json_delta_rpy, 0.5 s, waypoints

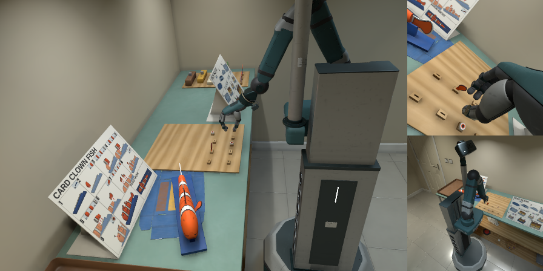R 42 438 961, -3 8 -100, 4 100 7, 22, tips 15 28 124, 24 66 126, 6 65 125. Base. Camera -1104 295 1637, 83 19 -52, 17 -98 -9

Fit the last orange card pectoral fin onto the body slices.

{"arm": {"position": {"x": -1.0, "y": 0.9, "z": -0.5}, "rotation": {"roll": 0.0, "pitch": 0.0, "yaw": 0.1}, "thumb": {"thumb_x": 0.0, "thumb_y": 0.1, "thumb_z": 0.0}, "index": {"index_x": 0.0, "index_y": 0.1, "index_z": 0.0}, "middle": {"middle_x": -0.1, "middle_y": 0.6, "middle_z": 0.0}}, "base": {"forward": 17.0, "left": 0.0, "turn_left": 0.0}}
